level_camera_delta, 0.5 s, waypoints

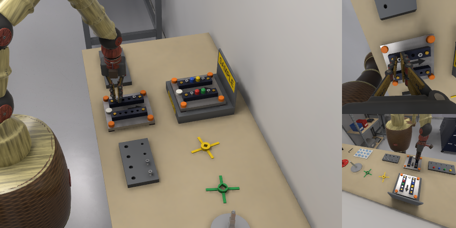R -213 1234 1382, 0 100 0, 100 0 6, 10. Base. Camera 1298, 0 69 72, 100 0 0

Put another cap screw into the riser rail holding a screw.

R501501500500552500515 B500500500
